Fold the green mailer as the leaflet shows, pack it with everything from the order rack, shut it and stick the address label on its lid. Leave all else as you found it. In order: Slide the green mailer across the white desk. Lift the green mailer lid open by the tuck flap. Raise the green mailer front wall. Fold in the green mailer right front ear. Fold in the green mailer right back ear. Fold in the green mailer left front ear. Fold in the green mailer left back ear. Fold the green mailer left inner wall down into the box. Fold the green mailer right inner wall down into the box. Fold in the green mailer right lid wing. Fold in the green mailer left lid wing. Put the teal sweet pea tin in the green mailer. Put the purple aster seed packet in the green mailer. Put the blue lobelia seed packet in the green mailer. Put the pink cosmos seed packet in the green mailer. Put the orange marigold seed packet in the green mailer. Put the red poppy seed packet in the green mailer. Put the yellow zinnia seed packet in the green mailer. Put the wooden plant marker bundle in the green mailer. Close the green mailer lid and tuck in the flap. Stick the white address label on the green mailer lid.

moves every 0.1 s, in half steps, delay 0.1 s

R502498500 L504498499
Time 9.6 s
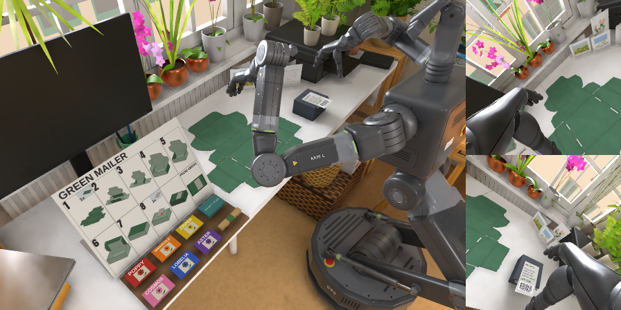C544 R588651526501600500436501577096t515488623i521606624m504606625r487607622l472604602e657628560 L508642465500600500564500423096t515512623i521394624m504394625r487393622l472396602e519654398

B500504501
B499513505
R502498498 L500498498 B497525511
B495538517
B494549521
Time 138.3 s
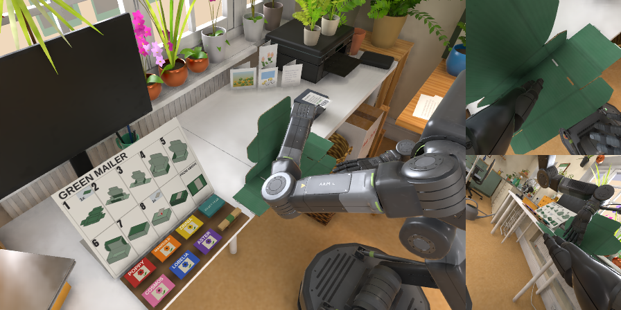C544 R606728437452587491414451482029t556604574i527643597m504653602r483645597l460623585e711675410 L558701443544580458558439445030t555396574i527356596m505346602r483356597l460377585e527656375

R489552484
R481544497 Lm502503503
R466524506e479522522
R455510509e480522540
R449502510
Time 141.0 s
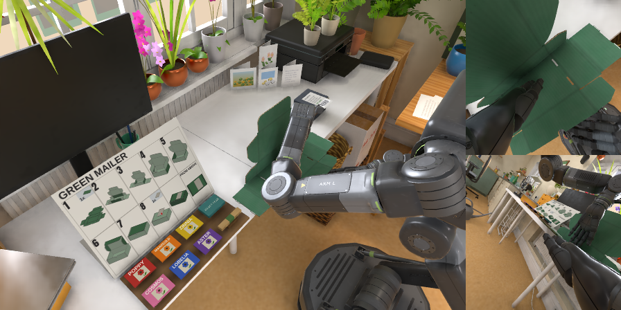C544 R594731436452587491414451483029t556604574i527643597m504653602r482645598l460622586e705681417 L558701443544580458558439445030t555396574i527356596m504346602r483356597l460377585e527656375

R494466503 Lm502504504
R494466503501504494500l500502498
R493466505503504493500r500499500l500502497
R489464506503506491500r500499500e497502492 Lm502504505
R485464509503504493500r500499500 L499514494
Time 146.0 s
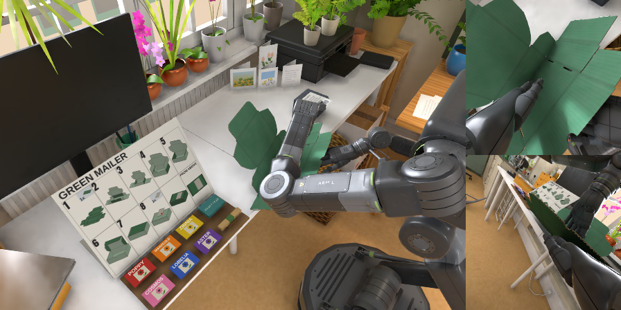C544 R583718447468595496406468490029t556604574i527643597m505653602r483642601l459625579e694687429 L557697443541582460559442444026t555396574i527356597m505354609r482355597l460377585e526655375

R507524495500498510500 Lm502496496
R505524495502498510500l500501501 Lm501499499
R505526495502498510500 Lm501498498
R507526493499496508500l500498504 Lm500497497
R511524492499496506500l500498503 Lm499496496
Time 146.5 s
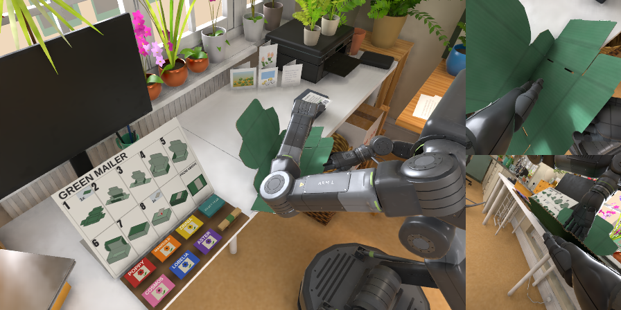C544 R584723446461592496409461489029t556604574i527643597m505653602r483642601l459627579e698685431 L558698443543581459558441444028t555396574i527356597m506350606r482355597l460377585e526655375

R511522490l500498504
R511522490499498504500l501498504
R510522486499498504500l501498503 Lm499500499
R512522486499498504500l500499501
R512520488501498504500l500501498e512492510
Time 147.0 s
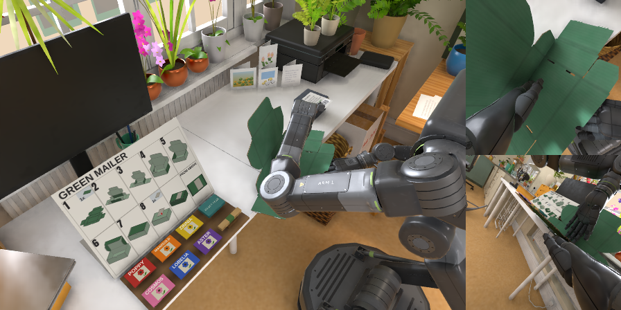C544 R587729443457590494411457487029t556604574i527643597m505653602r483642601l460622587e703683435 L558698443543580459558441444030t555396574i527356597m505347602r482355597l460377585e526655375

R513520490501496504500l500502498
R511520490499496504500
R508522489499496504500
R508522489499498504500l499501498
R510522488501498504500
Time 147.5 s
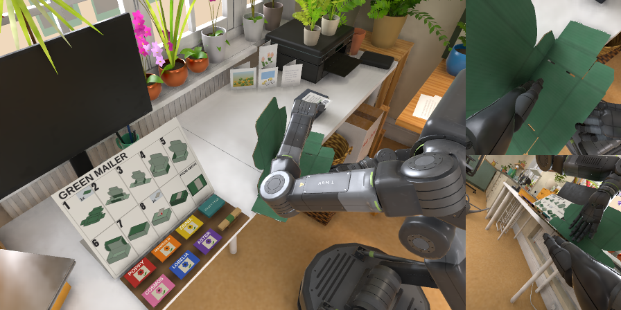C544 R589734441454589493413454485029t556604574i527643597m505653602r483642601l460624585e705680440 L558698443543580459558441444030t555396574i527356597m504347602r482355597l460377585e526655375

R510520488499498504500l500500499e505492528
R509520490499496504500l500499501
R508520489
R511520490500498502500e500496514
R507512491500498502500
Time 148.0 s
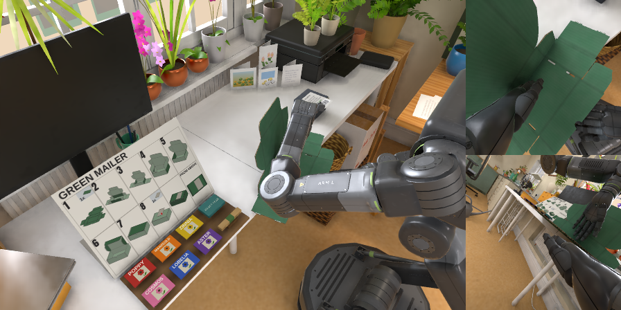C544 R592739438452587491414451483029t556604574i527643597m505653602r483642601l460623585e706679446 L558698443543580459558441444030t555396574i527356597m504347602r482355597l460377585e526655375

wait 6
R500498498
hold
hold
hold
L498504486505490503500
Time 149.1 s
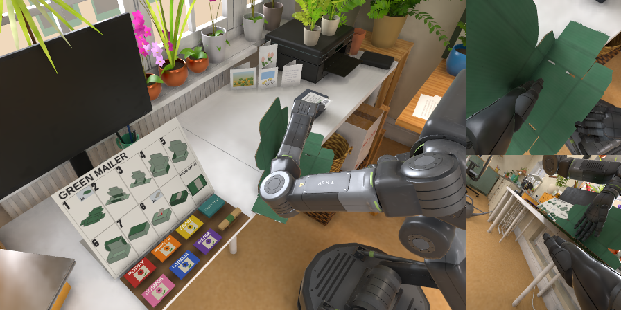C544 R592740437452587491415451483029t556604574i527643597m505653602r483642601l460623585e706679446 L558698443543580459558441444030t555396574i527356597m504347602r482355597l460377585e526655375

L495510472507480507500
L491512461507478507500
L485510458505486505500
L479506457502494502500
L477506457
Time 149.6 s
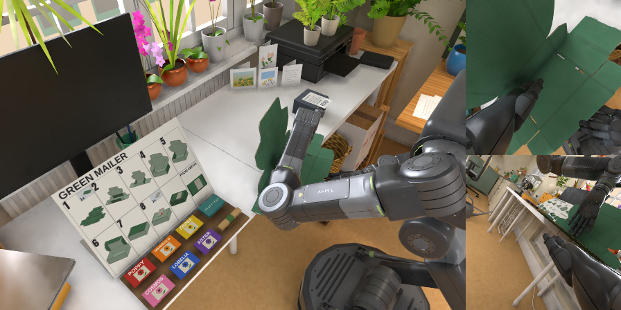C544 R592740437452587491415451483029t556604574i527643597m505653602r483642601l460623585e706679446 L555700435543584468567446449030t555396574i527356597m504347602r482355597l460377585e524658365

L477504457
L475504460
L477502471
L480500489498502500500
L485500505
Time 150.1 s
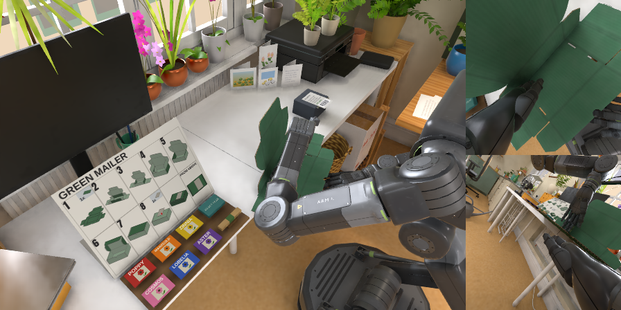C544 R592740437452587491415451483029t556604574i527643597m505653602r483642601l460623585e706679446 L551701427544584468567446449030t555396574i527356597m504347602r482355597l460377585e522657356

L483500509500504500500
L485500509
L483498509500504500500
L485498509
L484498511500502500500m500501502
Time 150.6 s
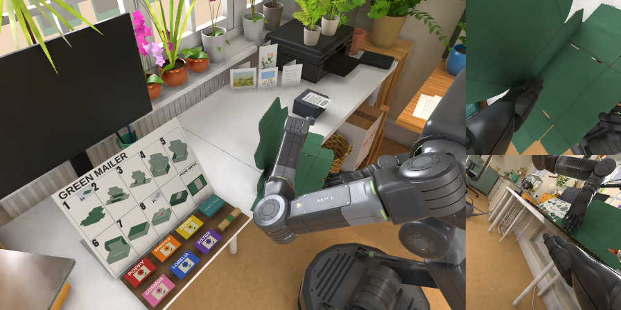C544 R592740437452587491415451483029t556604574i527643597m505653602r483642601l460623585e706679446 L547701429543584466565445448030t555396574i527356597m504347602r482355597l460377585e521656357

L483498509500502500500m500499500
L483498509500504500500m500499500
L483500509
L483502509500504500500
L484500511m500500499
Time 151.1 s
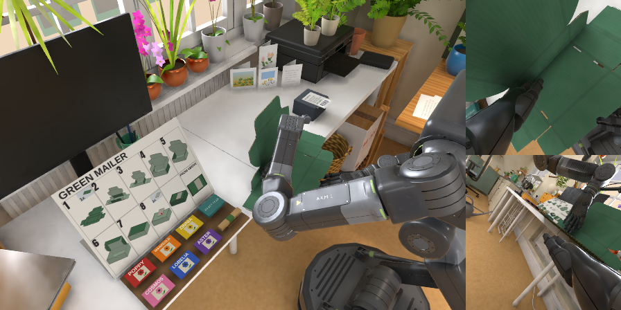C544 R592740437452587491415451483029t556604574i527643597m505653602r483642601l460623585e706679446 L543701431542584465564445446030t555396574i527356597m504346602r482355597l460377585e521655358

L483500509m500501501
L489498506502502500500m500501500
Lm500499499
hold
Lm500499499
